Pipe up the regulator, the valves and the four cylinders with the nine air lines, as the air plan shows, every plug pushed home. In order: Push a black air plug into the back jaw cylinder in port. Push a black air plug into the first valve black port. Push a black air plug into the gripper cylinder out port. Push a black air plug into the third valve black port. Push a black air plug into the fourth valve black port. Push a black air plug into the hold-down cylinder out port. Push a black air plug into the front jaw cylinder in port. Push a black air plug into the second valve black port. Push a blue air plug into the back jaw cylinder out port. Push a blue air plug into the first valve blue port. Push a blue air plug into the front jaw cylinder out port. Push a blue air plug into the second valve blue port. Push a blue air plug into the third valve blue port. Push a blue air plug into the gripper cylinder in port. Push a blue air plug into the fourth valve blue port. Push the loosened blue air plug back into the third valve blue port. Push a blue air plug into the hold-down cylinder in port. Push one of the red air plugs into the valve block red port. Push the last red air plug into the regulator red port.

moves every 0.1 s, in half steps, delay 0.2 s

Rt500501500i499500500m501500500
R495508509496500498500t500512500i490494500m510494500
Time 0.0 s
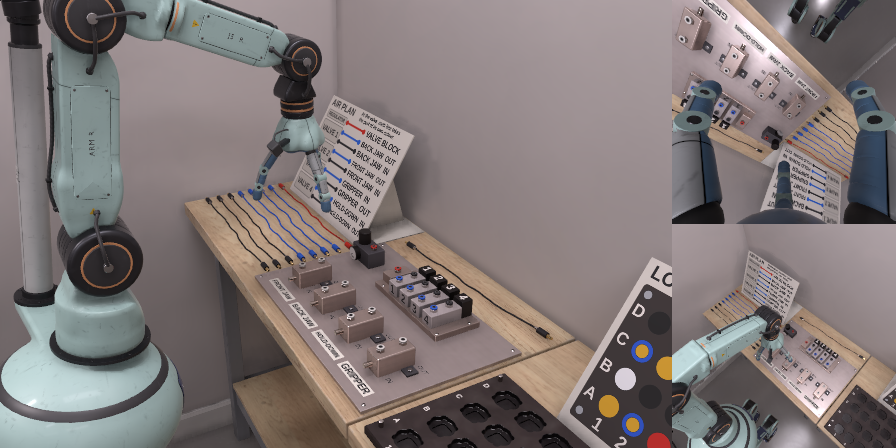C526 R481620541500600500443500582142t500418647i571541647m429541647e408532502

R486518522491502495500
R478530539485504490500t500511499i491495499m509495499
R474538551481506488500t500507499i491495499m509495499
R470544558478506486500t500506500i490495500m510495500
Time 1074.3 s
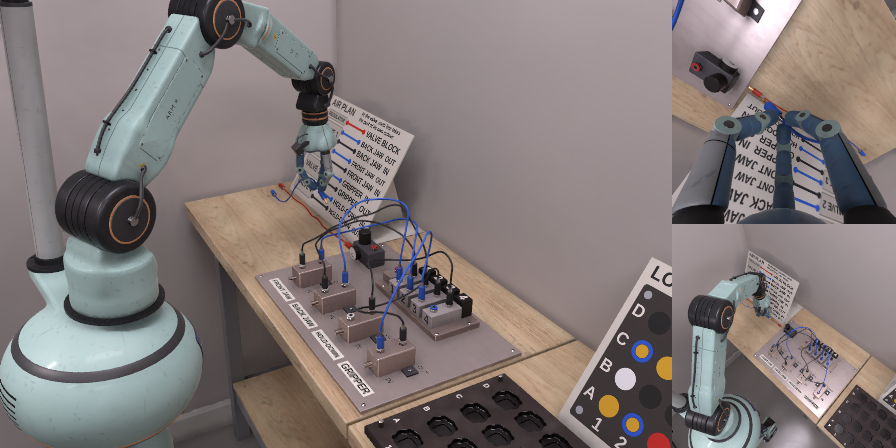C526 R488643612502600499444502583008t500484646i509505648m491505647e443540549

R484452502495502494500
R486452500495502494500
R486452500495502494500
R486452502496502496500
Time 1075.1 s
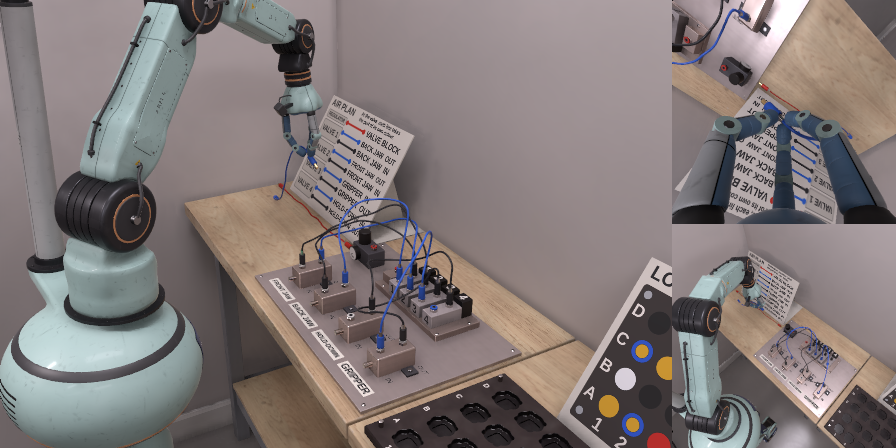C526 R482622612510599493447512584008t500484646i509505648m491505647e434533545

R490454497495502494500t500501501
R489452495495502494500
R489450493495502494500
R489450493497502492500t500502500
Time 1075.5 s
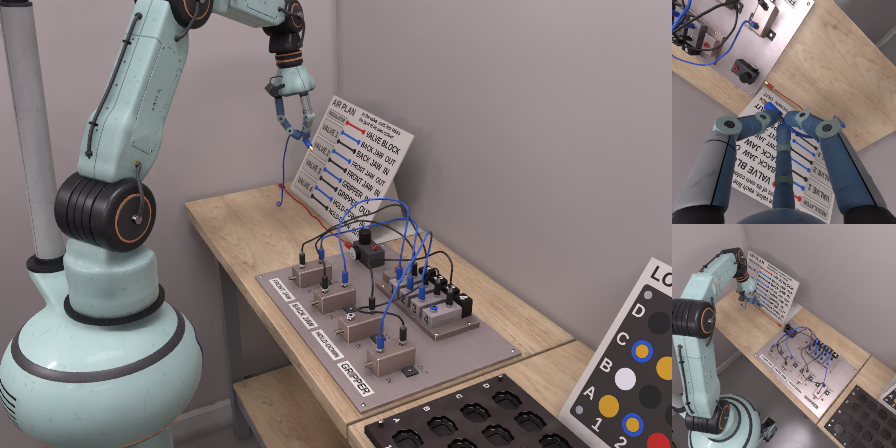C526 R480611612514598489448516584007t500485647i509505648m491505647e431530543

R491450495497500492500t500501499
R493450493497500492500
R493452493495502492500t500500498
R493452495497502492500t500499499
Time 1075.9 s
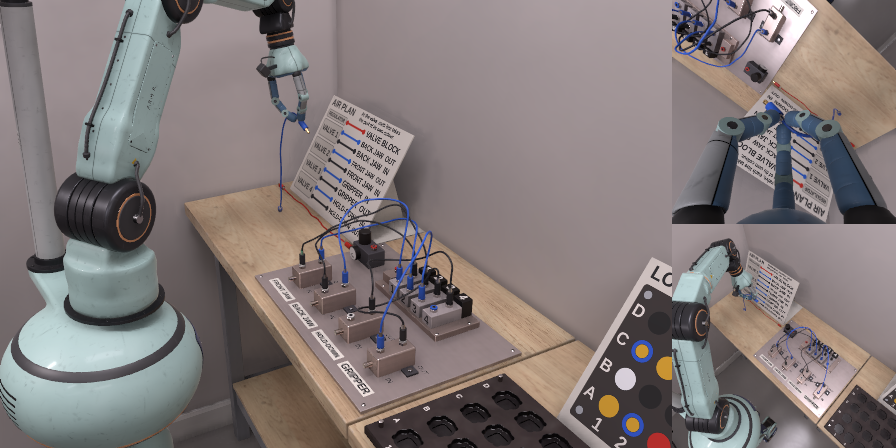C526 R478600610519597487450521584007t500486647i509505648m491505647e428528541

R491452495497502492500t500498499
R491452493497502492500t500498500
R491452493495500492500t500499501
R493454493495500492500
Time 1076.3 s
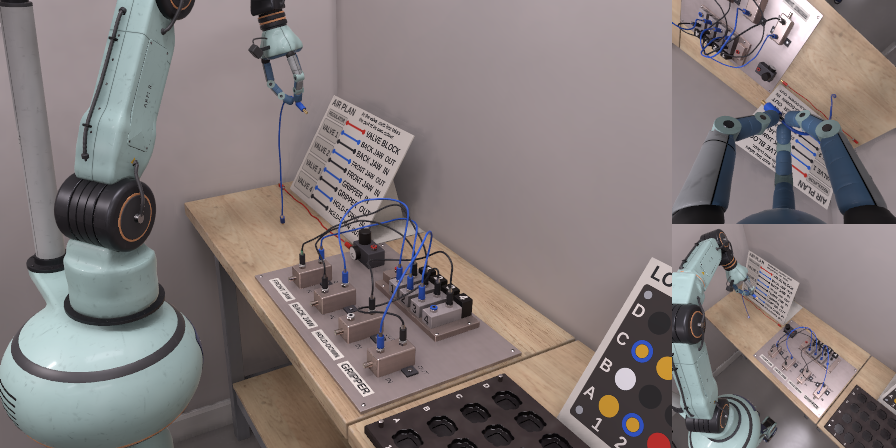C526 R476588608526595485453526584008t500484645i509505648m491505647e425526539

R495452492497502492500t500501501
R495450492497502492500t500501501
R495450492497500492500t500502501
R497450492497500490500t500502501
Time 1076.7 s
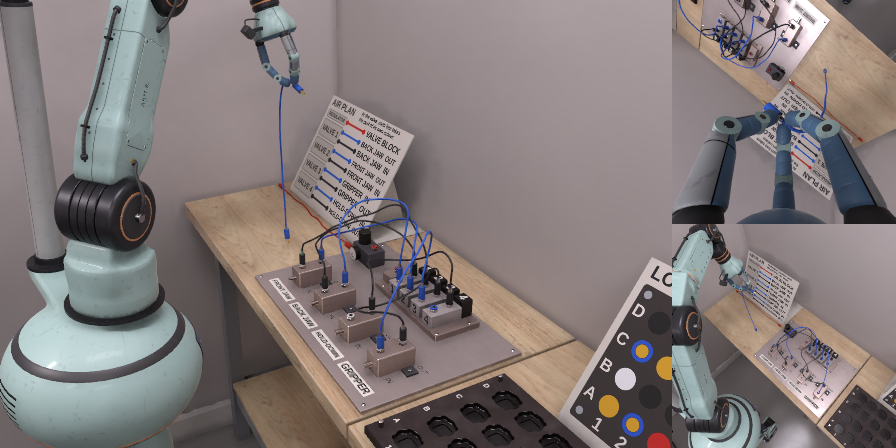C526 R475579607530594482455530584007t500484647i509505648m491505647e423525538

R499452490497500488500t500502500
R501452488497500488500
R500454484497500488500t500500498
R502456484497500488500t500499497
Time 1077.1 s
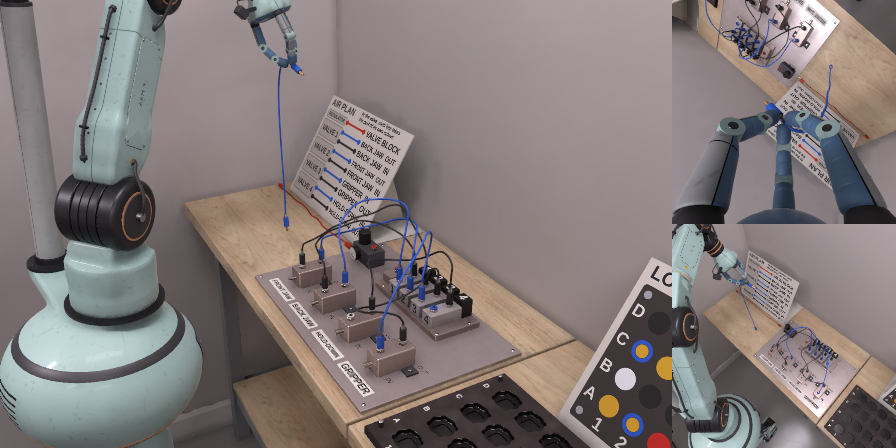C526 R475568605537591481457535583006t500486647i509505648m491505647e421524536

R502456482497500488500t500497497
R502458482497500490500t500497499
R504464485499500492500t500499501
R505476491499500494500t500500502
